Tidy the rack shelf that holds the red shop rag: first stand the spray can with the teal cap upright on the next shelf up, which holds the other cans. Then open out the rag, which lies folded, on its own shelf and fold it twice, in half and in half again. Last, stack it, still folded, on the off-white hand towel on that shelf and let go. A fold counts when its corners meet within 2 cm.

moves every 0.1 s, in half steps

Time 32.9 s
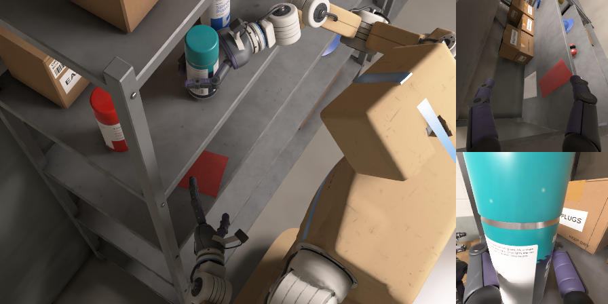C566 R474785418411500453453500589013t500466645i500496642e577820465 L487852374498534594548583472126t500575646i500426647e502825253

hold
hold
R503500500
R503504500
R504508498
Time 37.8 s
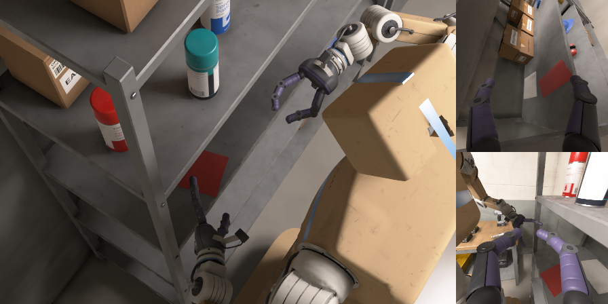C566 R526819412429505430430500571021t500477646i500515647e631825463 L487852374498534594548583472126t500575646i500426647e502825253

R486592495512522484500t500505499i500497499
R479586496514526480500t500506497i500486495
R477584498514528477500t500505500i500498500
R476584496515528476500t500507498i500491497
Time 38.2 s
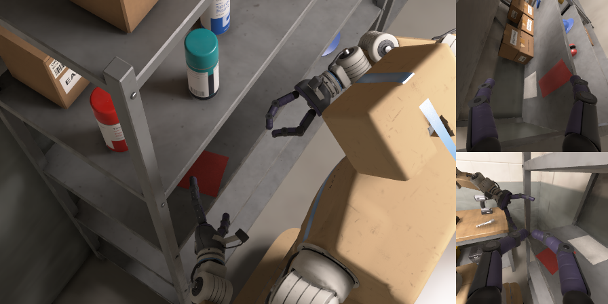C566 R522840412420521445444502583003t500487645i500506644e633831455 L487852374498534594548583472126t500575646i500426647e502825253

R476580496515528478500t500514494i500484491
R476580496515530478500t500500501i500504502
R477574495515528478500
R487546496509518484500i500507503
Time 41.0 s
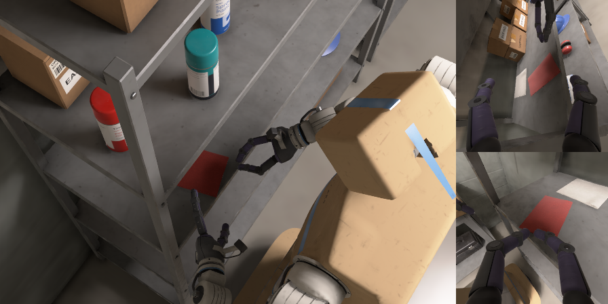C566 R505887411416550480483510598005t500489646i500511647e620865429 L486872374498534594548583472126t500575646i500426647e502845254

R452530493490528482500
R452530493490528482500
R453528494491526483500
R456530494491526483500
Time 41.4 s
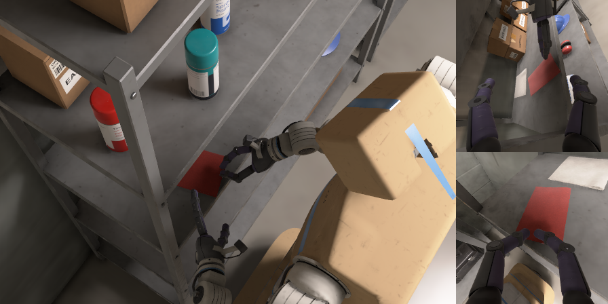C566 R493894410420560492504519598005t500489646i500511647e608868416 L487872373498534594548583472126t500575646i500426647e502845253

R466532495494522486500
R482534499497514492500e469498492
R496532502
R503520503
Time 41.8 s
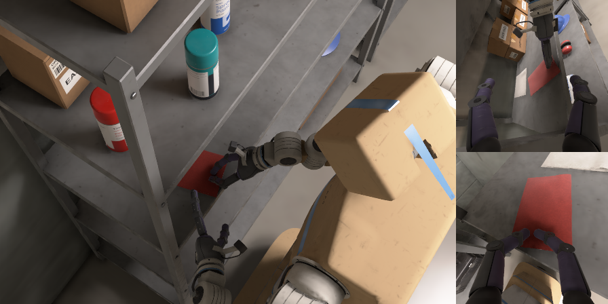C566 R488902409424565498516521596005t500489646i500511647e601867413 L486872373498533594548583472126t500575646i500426647e503845253

hold
hold
hold
R503500500
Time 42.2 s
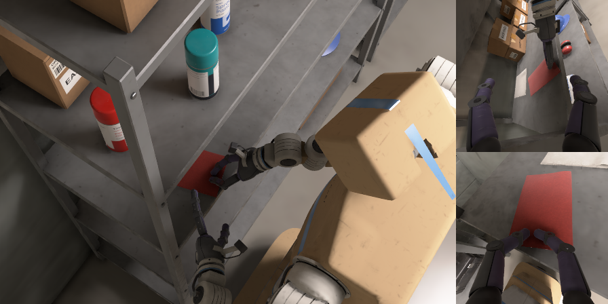C566 R488903409424565498516521596005t500489646i500511647e601867412 L486872373498533594548583472126t500575646i500426647e502845253

R501504501
R501506501
R504508501501500499500
R503496500500500500500
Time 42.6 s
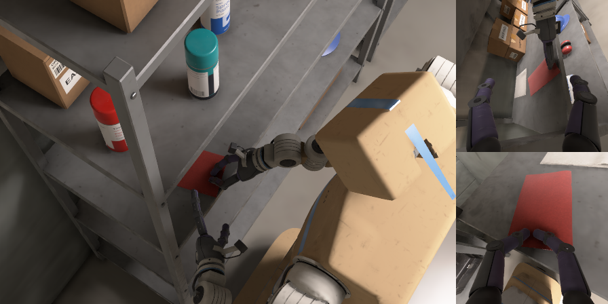C566 R488904409424565499516520597004t500489646i500509646e601867412 L487872373498534594548583472126t500575646i500426647e502845253

Ri500502501
R503498500i500503501
Ri500502501
hold
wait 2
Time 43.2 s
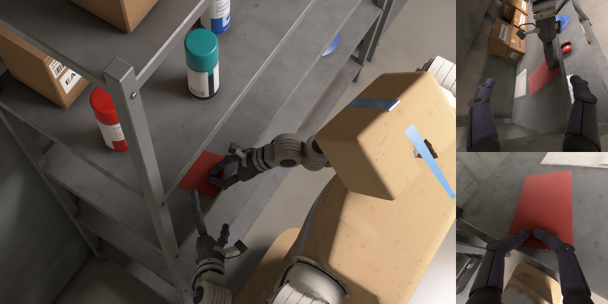C566 R488903409424565498516521597005t500489646i500510646e601867412 L487872373498533594548583472126t500575646i500426647e502845253

R503500500500500497500
Ri500502501
R503500500500500500500
hold
Ri500503501
hold
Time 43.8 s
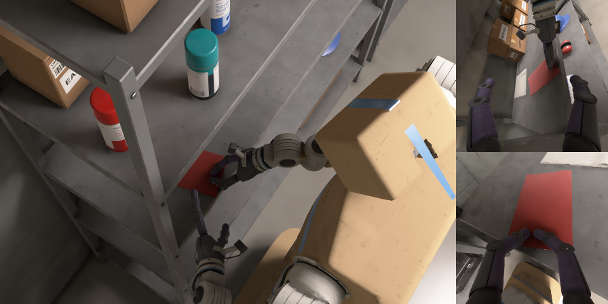C566 R488903409424565499516521597005t500489646i500510646e601867412 L487872373498533594548583472126t500575646i500426647e502845253

R511500505500496500500
R530500518500486500500
R546500533499476501500
R551500542497470500500
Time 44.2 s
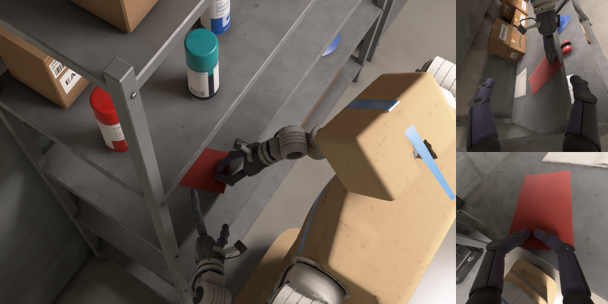C566 R493903412425565492507520598005t500489646i500510646e605868416 L486872373498533594548583472126t500575646i500426647e502845254

R547502547499468499500i500503501
R542502551499466499500
R537502554499464499500i500504501
R533502559499464499500i500504502
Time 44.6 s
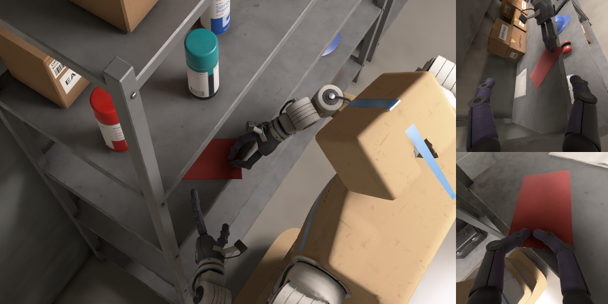C566 R502903422429565474484520597004t500489646i500510646e606866430 L486872373498533594548583472126t500575646i500426647e502845253

R527502562499466499500i500505502
R521500562499466499500
R516500565499466499500i500507503
R510502565499466499500
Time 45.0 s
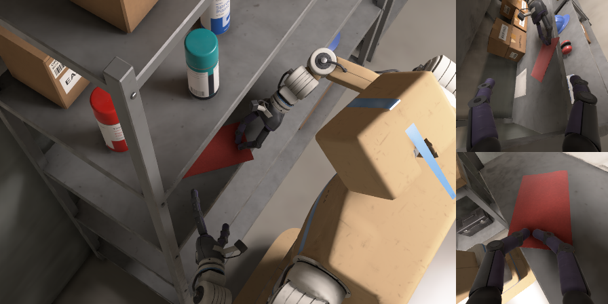C566 R506904435437565458460520590003t500489646i500509646e600860448 L487872374498534594548583472126t500575646i500426647e502845253

R506500566500466497500
R502500565500468497500i500508503
R496500565499468499500i500509503
R485492557503466503500i500510503
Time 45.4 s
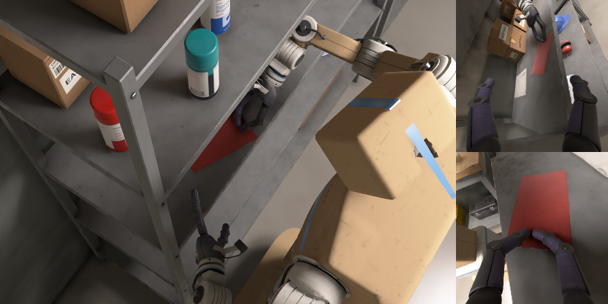C566 R506904448449564443440521577003t500489646i500508646e585845463 L487872374498534594548583472126t500575646i500426647e503845253

R495498540501482499500
R506500520
R510502504
hold
